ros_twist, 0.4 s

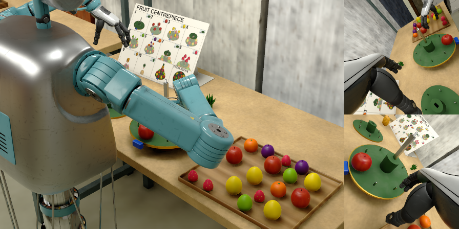R 381 -199 995, 0 -1 -100, 80 59 0, 70, tips 15 4 124, 21 89 126, 4 89 125. L 459 240 1142, 0 0 -100, -53 85 0, 96, tips 15 12 123, 21 -106 124, 4 -106 125. Base. Camera -697 -1176 1897, 62 60 -51, 69 -73 -2

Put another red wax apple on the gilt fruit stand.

right_twist: {linear: {x: 0.124, y: -0.164, z: -0.030}, angular: {x: 0.01, y: -0.01, z: 0.65}}
right_gripper: {position: 0.070}
right_thumb: {thumb_x: 0.000, thumb_y: 0.000, thumb_z: 0.000}
right_index: {index_x: 0.000, index_y: 0.000, index_z: 0.000}
right_middle: {middle_x: 0.000, middle_y: 0.000, middle_z: 0.000}
left_twist: {linear: {x: 0.000, y: 0.000, z: 0.000}, angular: {x: 0.00, y: 0.00, z: 0.00}}
left_gripper: {position: 0.096}
left_thumb: {thumb_x: 0.000, thumb_y: 0.000, thumb_z: 0.000}
left_index: {index_x: 0.000, index_y: 0.000, index_z: 0.000}
left_middle: {middle_x: 0.000, middle_y: 0.000, middle_z: 0.000}
cmd_vel: {linear: {x: 0.000, y: 0.000}, angular: {z: 0.000}}
